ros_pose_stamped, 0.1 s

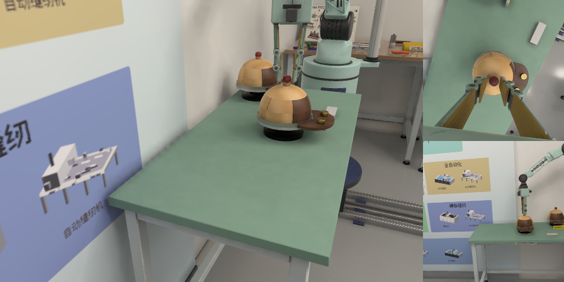R 768 -295 214, 0 0 -100, 5 100 0, 37. Base. Camera 1923 -396 512, -90 -12 -43, -12 99 -2
pose: {position: {x: 0.7675, y: -0.2946, z: 0.2142}, orientation: {x: -0.023, y: -1.000, z: -0.002, w: 0.001}}
gripper: {position: 0.0366}
base: {forward: 0.0000, left: 0.0000, turn_left: 0.000}

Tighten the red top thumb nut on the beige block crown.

pose: {position: {x: 0.7676, y: -0.2945, z: 0.2141}, orientation: {x: 0.133, y: -0.991, z: 0.000, w: 0.000}}
